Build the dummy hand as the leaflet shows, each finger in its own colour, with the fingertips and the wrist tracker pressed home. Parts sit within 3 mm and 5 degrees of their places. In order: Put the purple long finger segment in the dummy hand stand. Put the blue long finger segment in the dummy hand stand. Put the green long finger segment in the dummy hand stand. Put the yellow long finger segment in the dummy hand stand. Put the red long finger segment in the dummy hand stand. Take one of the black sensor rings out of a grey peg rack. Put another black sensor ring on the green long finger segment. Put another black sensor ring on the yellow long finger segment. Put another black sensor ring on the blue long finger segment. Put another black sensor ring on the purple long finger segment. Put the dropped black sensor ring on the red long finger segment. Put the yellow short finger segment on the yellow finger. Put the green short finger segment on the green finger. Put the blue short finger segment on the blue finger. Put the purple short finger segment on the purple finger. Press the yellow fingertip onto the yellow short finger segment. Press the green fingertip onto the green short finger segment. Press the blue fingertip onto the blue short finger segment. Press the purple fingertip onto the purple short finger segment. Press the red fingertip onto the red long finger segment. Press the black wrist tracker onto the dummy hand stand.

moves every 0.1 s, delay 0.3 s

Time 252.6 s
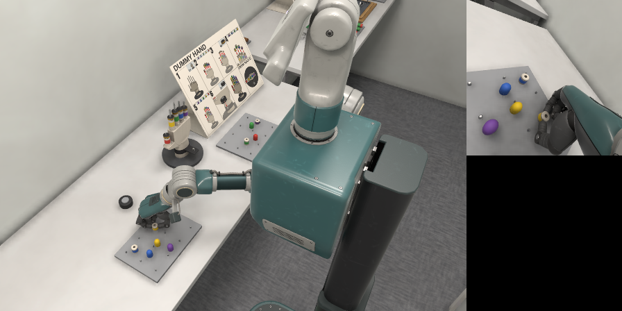C546 R440761427500600500400500500005t517531607i518560608m507543574r490540566l478539559e546717438

Rt501504498i501495498m500500497l501500497
Rt500503499m500500497r500500497
R500498499m500500497l500500498
R500496499t499503499m500500497r500500497l500500498
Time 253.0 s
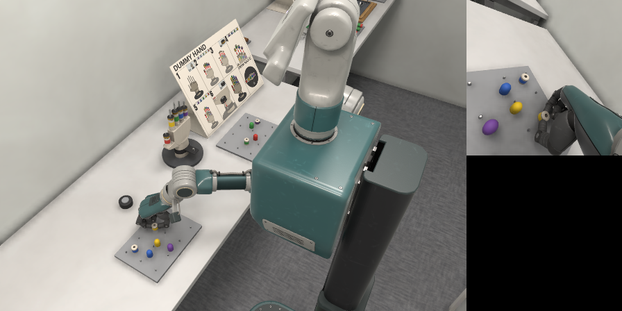C546 R440761427500600500400500500004t518532606i518560607m507543571r490540563l479539558e546717438

R500492499m500500497r500500497l500500498
R500487499
R500481499m500500497r500501497l500501498
R500476500
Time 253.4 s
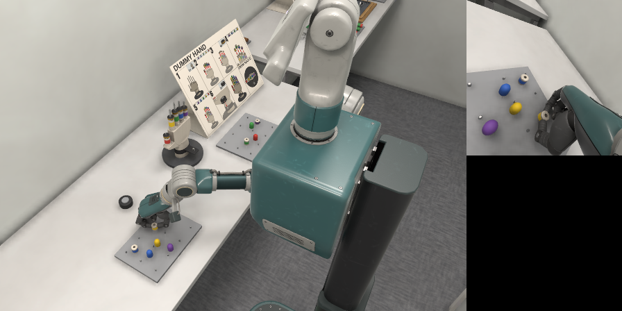C546 R440760427500600500400500500004t518532606i518560608m507543568r491540560l479539555e546717438

R501471504
R502467510m500501498r499501499l500501498
R503467518
R503470525
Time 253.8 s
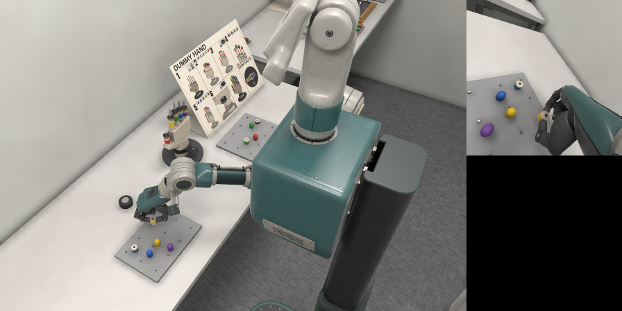C546 R440752427499600500400499500004t518532606i518560608m507543565r491541557l479540553e545717439

R503472529500500500500m500501499r500501499l500501500
R504473530
R505473531
R505474531
